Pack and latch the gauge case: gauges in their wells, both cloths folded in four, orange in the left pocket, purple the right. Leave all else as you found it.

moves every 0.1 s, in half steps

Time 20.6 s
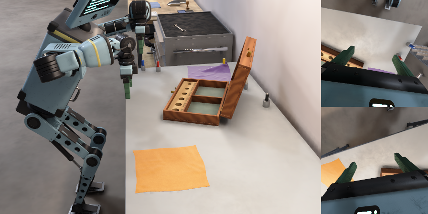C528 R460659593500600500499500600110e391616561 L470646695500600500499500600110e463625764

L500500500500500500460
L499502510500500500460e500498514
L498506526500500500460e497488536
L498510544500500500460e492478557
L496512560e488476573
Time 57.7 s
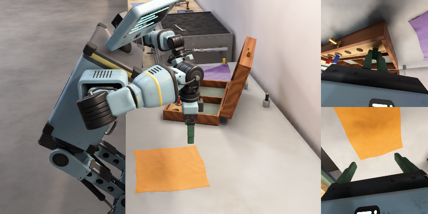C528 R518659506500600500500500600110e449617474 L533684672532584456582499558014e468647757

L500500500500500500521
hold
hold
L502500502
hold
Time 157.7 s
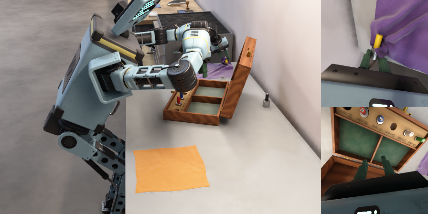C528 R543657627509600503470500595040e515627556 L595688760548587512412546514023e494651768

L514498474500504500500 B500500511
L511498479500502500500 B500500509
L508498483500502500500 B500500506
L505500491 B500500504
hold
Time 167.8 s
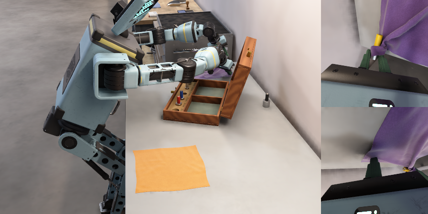C528 R594695720549575544433500574000e524652632 L595687766552585512414550514023e491651769

L503500510
L504502513500500498500
L504502513
L503502510
R501530496 L503500510500500498500
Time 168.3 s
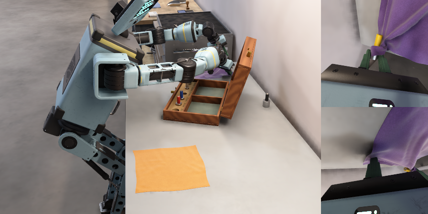C528 R594695720549575544433500574000e524652632 L595686768553584512415551514023e490651770

L504500513
L502502512
L503502510
L503502510
hold
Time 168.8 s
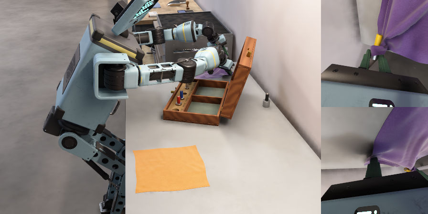C528 R594695720549575545433500574000e524652632 L595686769554584511416552514023e490651770

L503502508502498498500
hold
L501502508
hold
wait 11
L503502510
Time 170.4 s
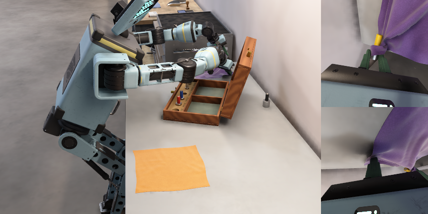C528 R594695720549575545433500574000e524652632 L595686769554583511416553514023e490652771

L502502512
L502500512502498500500
L502500514
L502500516504498501500
L501500518
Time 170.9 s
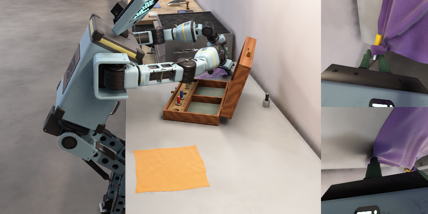C528 R594695720549575545433500574000e524652632 L595686770554583512416553514023e490652771

L501500518504498499500
L501500520506496499500
L501500522
L503500523
L501500522
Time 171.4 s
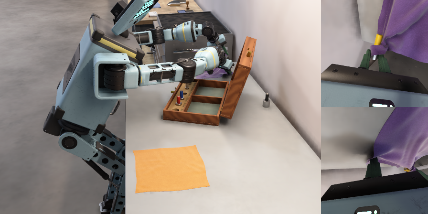C528 R594695721549574546432500574000e523652633 L595686771554583513416553514023e490652771

L501500522506496499500
R504532486 L501500524
L500500526508496501500
L500498528
L500498528506496499500
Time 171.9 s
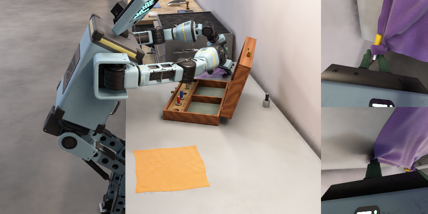C528 R594695722549574546432499573000e523653633 L595686773554583515416553515023e490651771

L500500530506496499500
L500500532508496499500
L502502498500500500500
hold
hold
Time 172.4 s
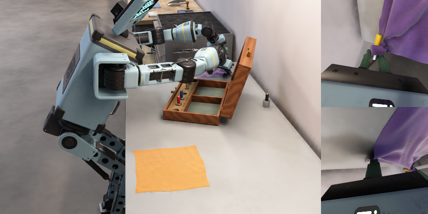C528 R594695722549574546432499573000e523653633 L595686772555582513417553515023e489652771

L502500512
hold
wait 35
L501500504504502503500
L503500494504506503500
L504500486503508505500
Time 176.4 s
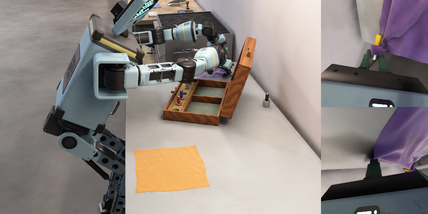C528 R594695722549574546432499573000e523653633 L595686771555583513417552517023e490652770

L503502480505512505500
L505502480507516505500
L504502482509520505500
L506500489512522504500
L505500495514524502500
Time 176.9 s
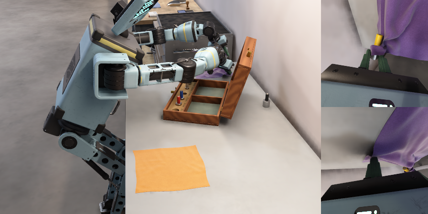C528 R594695721549574545432500574000e524653632 L596686766553584510419547535023e491651768

L505500497512526502500
L505502497512526502500
L505502497514524500500
L505500497514524500500
L505500497514526502500
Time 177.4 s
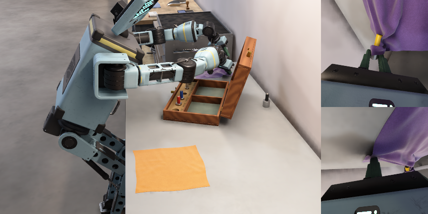C528 R594695721549575545432500574000e524652632 L596685765555583508429541558023e491651769

L506500497514526502500
L506500497514524500500
L504500499512524500500e497492506
L504502499512526502500
L504500499514526502500
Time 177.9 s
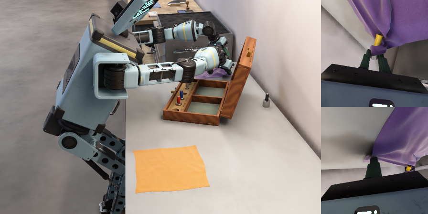C528 R594695721549575545432500574000e523652633 L596685764555583504446532578023e491650769

L505502497514524502500
L506500499514524500500
L506500497514524500500
L505500497514524502500
L504500499514526502500
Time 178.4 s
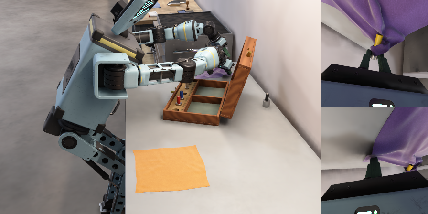C528 R594695721549575545432500574000e523652633 L597684763555583502465521591023e491649768

L504502499514526500500
L504502501512524500500
L504502501512524502500
L504500499514524502500
L504500499514524500500
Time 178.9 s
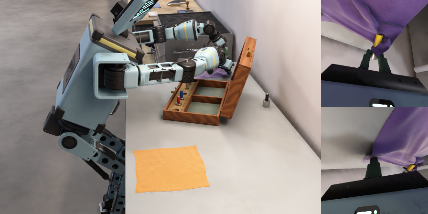C528 R594695721549575545432500574000e523652633 L597684762555584499486510598023e492649768

L506500501512522500500
L506500503512520502500
L504500501508514501500
L504502501506510501500
hold
